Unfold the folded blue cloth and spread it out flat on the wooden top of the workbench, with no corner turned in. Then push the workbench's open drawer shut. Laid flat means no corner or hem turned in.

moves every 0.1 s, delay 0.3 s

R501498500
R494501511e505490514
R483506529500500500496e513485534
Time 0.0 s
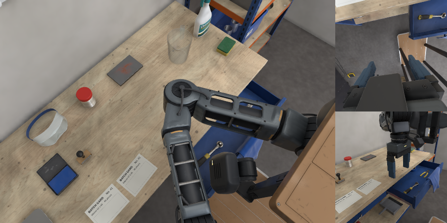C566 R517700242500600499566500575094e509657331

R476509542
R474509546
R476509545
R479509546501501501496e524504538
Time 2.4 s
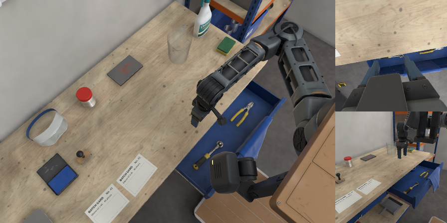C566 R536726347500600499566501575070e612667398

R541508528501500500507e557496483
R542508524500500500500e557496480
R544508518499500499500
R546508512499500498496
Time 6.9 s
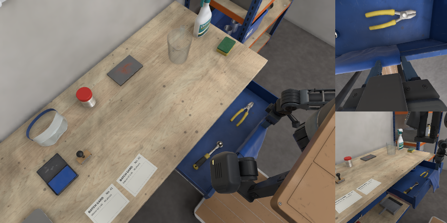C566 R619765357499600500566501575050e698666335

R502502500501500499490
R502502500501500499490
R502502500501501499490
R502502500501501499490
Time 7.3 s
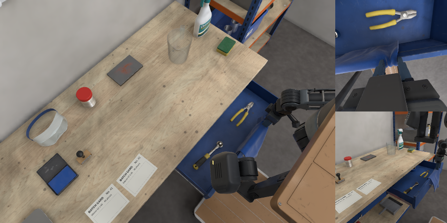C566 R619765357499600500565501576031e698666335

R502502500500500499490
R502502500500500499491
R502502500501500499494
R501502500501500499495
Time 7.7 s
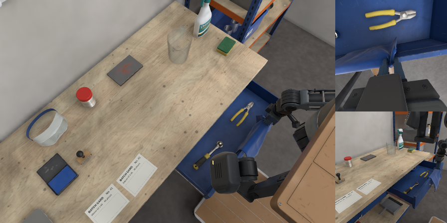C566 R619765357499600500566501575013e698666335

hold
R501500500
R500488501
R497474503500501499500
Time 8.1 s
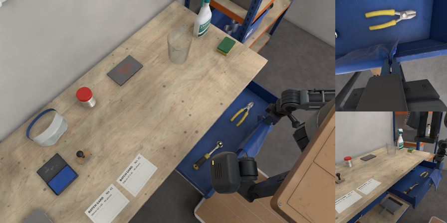C566 R619765357500600500566500575008e698666335

R490463504498503497500
R484460505496506494500
R478458506494509491500
R473455506493510489500
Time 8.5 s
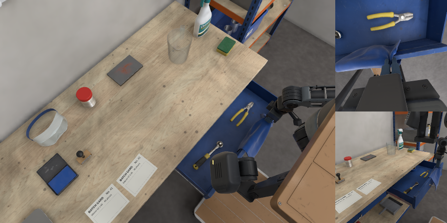C566 R617756358502600499567500574008e697660339

R471454506492511488500
R471456505492512488500
R469462500493513488500e452479551
R467469495495513488500
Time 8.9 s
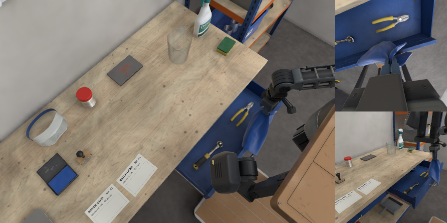C566 R607738361515598488576496564008e684653360

R465477489497514488500
R465484484499515489500
R465488482500516489500
R465488481500516489500
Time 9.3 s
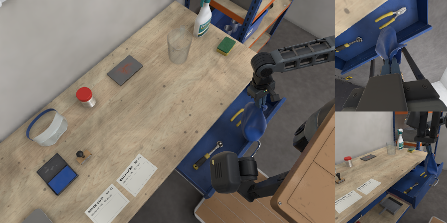C566 R595726360527594477585488552008e669647376

R464489481500516489500
R466489482500514490500e449498519
R479493488500509494500e467496510
R493496495499504498500
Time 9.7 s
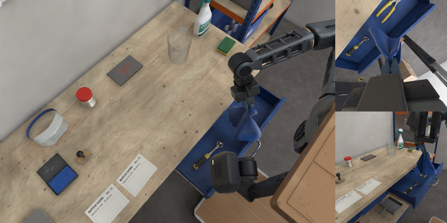C566 R578720352537587469591471529007e641647392

hold
R501499499
hold
hold
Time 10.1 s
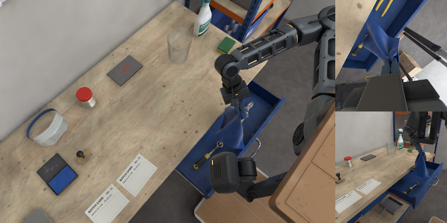C566 R573718349540585465592466522007e633646395

hold
R502499499
hold
hold
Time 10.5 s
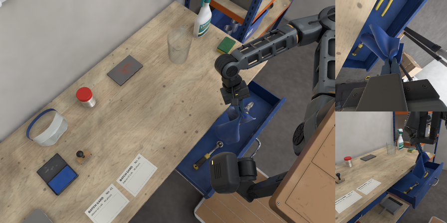C566 R573719349540585465592466522007e633646395

hold
hold
hold
hold
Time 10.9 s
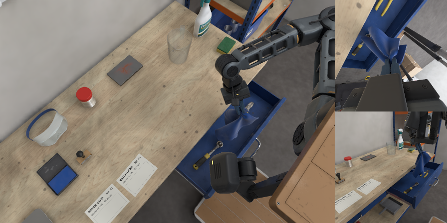C566 R573719349540585465592466522007e633646395

hold
hold
hold
hold
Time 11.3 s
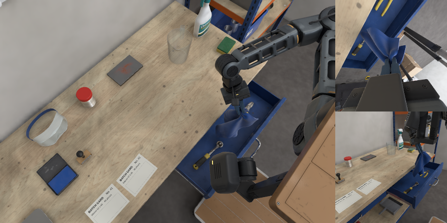C566 R573719349540585465592466522007e633646395

hold
hold
hold
hold
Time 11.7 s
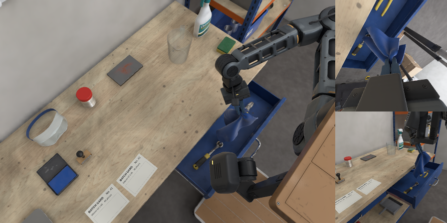C566 R573719349540585465592466522007e633646395

hold
hold
hold
hold
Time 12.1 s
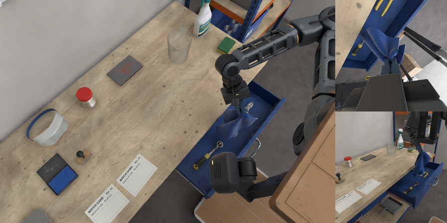C566 R573719349540585465592466522007e633646395

hold
hold
hold
hold
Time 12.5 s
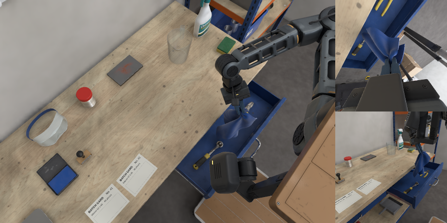C566 R573719349540585465592466522007e633646395

hold
hold
hold
hold
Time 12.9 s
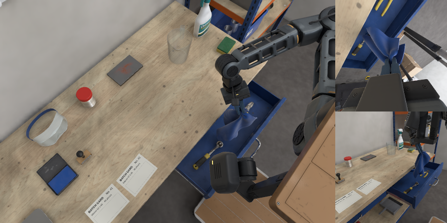C566 R573719349540585465592466522007e633646395

hold
hold
hold
hold
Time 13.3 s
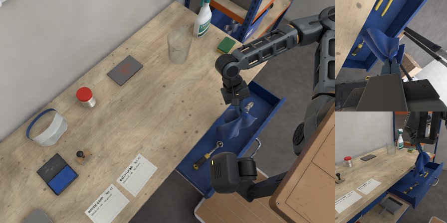C566 R573719349540585465592466522007e633646395

hold
hold
hold
hold
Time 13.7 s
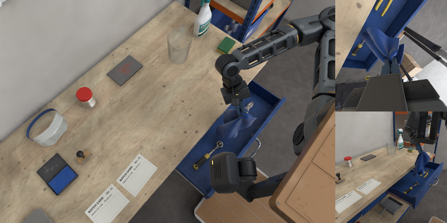C566 R573719349540585465592466522007e633646395

hold
hold
hold
hold
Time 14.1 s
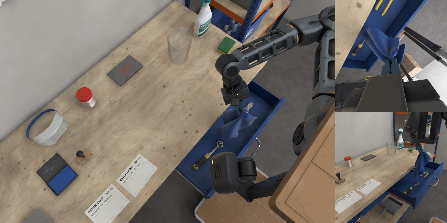C566 R573719349540585465592466522007e633646395

hold
hold
hold
hold
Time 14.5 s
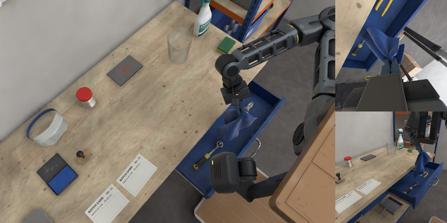C566 R573719349540585465592466522007e633646395

hold
hold
hold
hold
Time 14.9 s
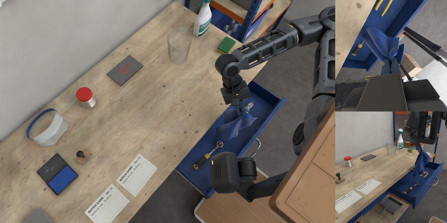C566 R573719349540585465592466522007e633646395

hold
hold
hold
hold
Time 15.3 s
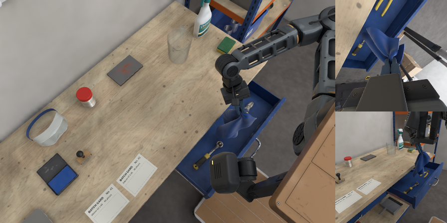C566 R573719349540585465592466522007e633646395

hold
hold
hold
hold
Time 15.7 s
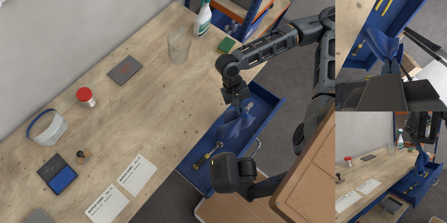C566 R573719349540585465592466522007e633646395

R484504509504500503500
R467508518507500507500
R458509521509500509500
R458509521509500510500
R459510522509500510500
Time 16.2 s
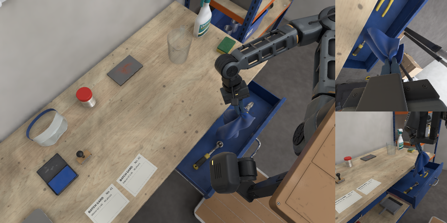C566 R568720351537587468593468521007e629647396

R460511523508500510500e480506504
R461512523508500508500e477506504
R463514524507501507500
R465516525506500506500e479510503
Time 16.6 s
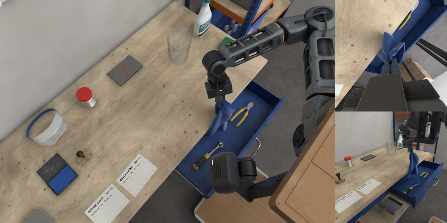C566 R551725361525595479596479518007e620650398

R466517525505500506500
R466518525505500506500
R466518526505500506500e478513500
R466518526505500506500e479510500
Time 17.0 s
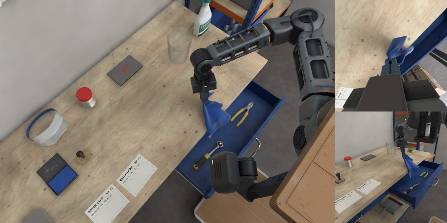C566 R537731370517598486598486516007e613653399

R467517526505500506500e478512499
R468518527504500505500e480513499
R468515528504500505500e478511498
R468516528505500505500e478513497
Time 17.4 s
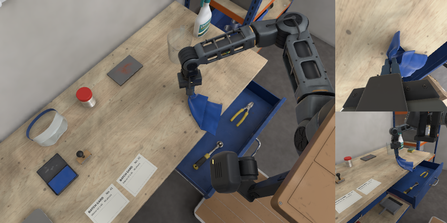C566 R520740382508599493599493515007e601659399

R470513526504500505523e479513496
R481509516503500503500e486509497
R493503506e495503499
hold
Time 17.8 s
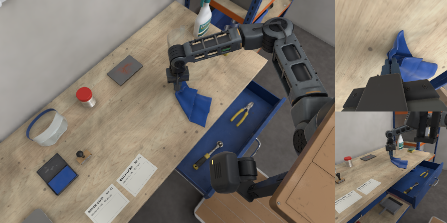C566 R506748394502600498599498515007e591664398

R501498500500500501500
hold
hold
hold
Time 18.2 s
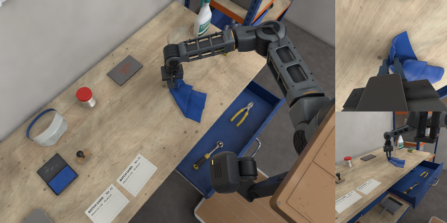C566 R503750397500600500599500515027e590665398

R501486499
R502474498
R507472498500497500505
R513478497500493500508e513483503
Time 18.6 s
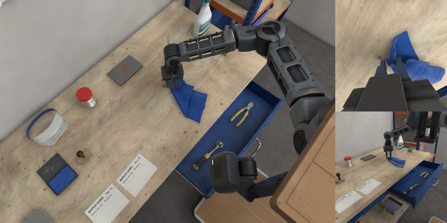C566 R503749397500600500599500515030e590665398

R521485496500488500500
R527489496500485500513
R530491495500483500500
R531492495500483499511
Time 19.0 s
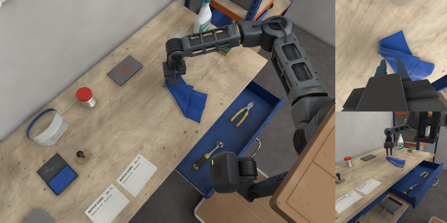C566 R507739396500600500598500522030e597658399

R531493495500483499500
R528493495499484499500
R518495496499490500500e515493500
R507497498500497500500e505494500
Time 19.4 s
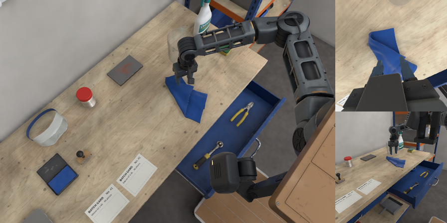C566 R519736395500600501589500545048e609655399

Re499498500
hold
hold
hold
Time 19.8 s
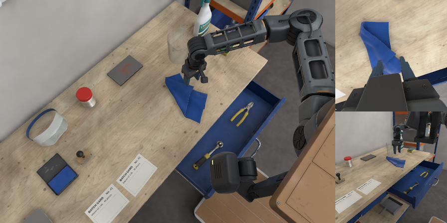C566 R526735394500600500583500556048e613653399

hold
R499498499
hold
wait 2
R505514499500500500503
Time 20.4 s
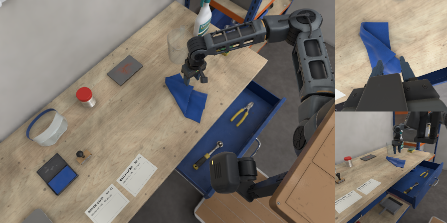C566 R525735394500600500583500555048e613653399

R509528498
R508529499
R504520499
R502516499500500500503
R501513499500500500495e497505500
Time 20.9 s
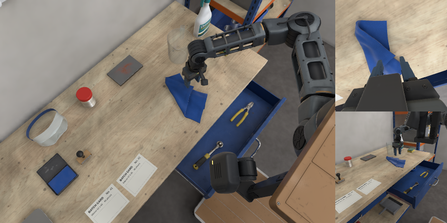C566 R527743394500600500583500555048e614659399

R500508499e496502500
R500503499e498501500
R501500499500500500505e499501500
Re499501500
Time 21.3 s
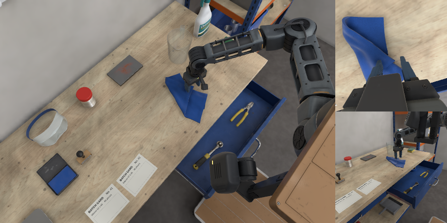C566 R528750394500600500583500556051e614662399

hold
R500499499501500500460
R500499499501500500460
R500498499500500500460
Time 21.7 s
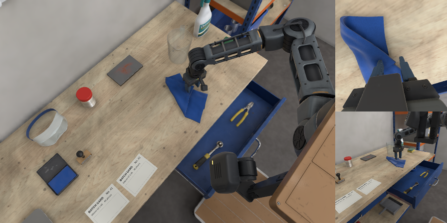C566 R528750394500600500583500556046e614662399

R501498499500500500460
R501499500500500500490
R501499499500500500490
R500498499500500500492
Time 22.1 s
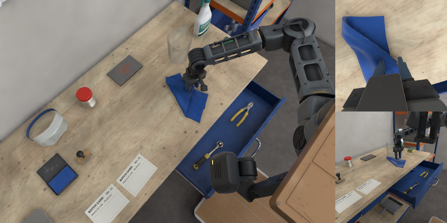C566 R528750394500600500583500555029e613662399

hold
R500498499500500500495
R501499499500500500490
R501499499500500500495
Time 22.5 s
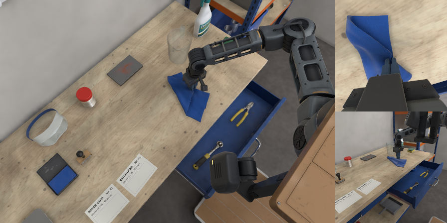C566 R528750394500600500583500555010e614662399

hold
hold
hold
hold
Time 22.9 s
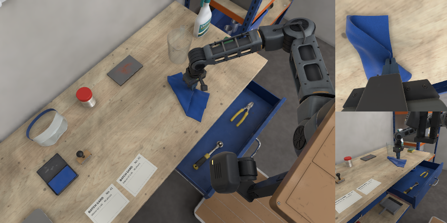C566 R528751394500600500583500555004e614662399

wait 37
R488489494501501498500
R476479489502502496500
R468475485503502494500
R466476484504502494500
R461477482504502493500e443485496
R458479481504503492500e439485492
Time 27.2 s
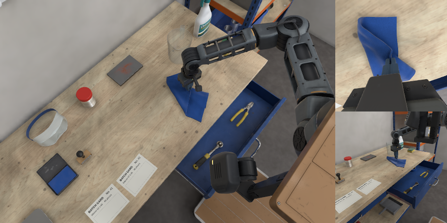C566 R521745391504600502584496554004e607661399

R456483480504503492500e436490487
R456488480504503492500e439496483
R455494480505503492500e436501477
R455501479505503492500e436507472
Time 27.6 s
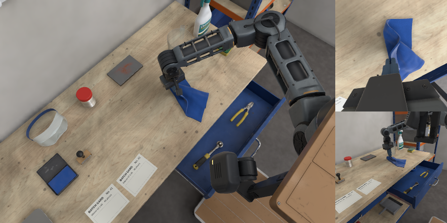C566 R502737382517598507585482550003e578654396

R455507479505503493500e438508467
R456510480505503493500
R457513481505503493500
R458519481505502493500
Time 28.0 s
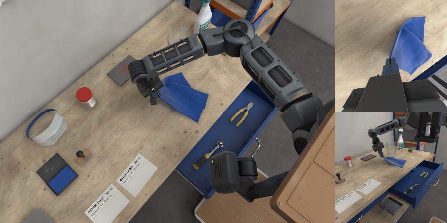C566 R483737373529595513584468544003e551656384

R461520483504502494500
R466519485504502495500
R473516488504501496500
R478512490503500497500
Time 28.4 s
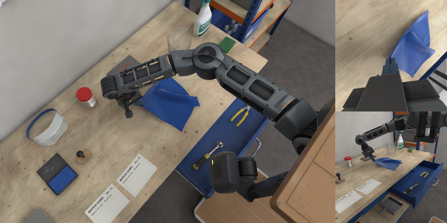C566 R465745365540590517581457538003e528664363

R484508494502500498522
R493505497502500499500
R499501500
hold
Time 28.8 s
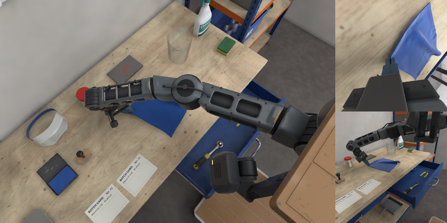C566 R456751361545587519579451536003e517671345

hold
hold
hold
hold
